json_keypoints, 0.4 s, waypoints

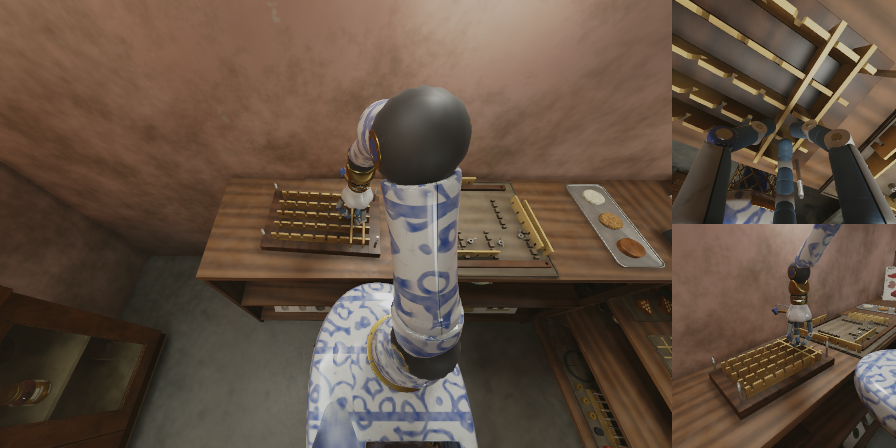R 449 93 94, 2 1 -100, -7 -100 -2, 17, tips 0 -19 146, 12 9 146, -12 9 146. Base. Head 0 57. Camera 10 151 728, 54 0 -84, 0 -100 0
{"arm": {"points": [447.4, 90.8, 214.1, 450.5, 111.0, 94.4, 448.0, 74.1, 93.8], "thumb": [0.0, -19.5, 146.3], "index": [12.0, 9.0, 146.1], "middle": [-12.2, 8.7, 145.6]}, "base": [0.0, 0.0, 0.000], "head": [0.002, 0.999]}

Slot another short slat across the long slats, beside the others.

{"arm": {"points": [482.6, 21.9, 239.6, 485.4, 43.8, 119.8, 495.7, 2.7, 120.0], "thumb": [0.0, -19.4, 146.4], "index": [16.2, 10.2, 146.4], "middle": [-15.0, 9.5, 146.0]}, "base": [0.0, 0.1, 0.000], "head": [0.003, 0.999]}
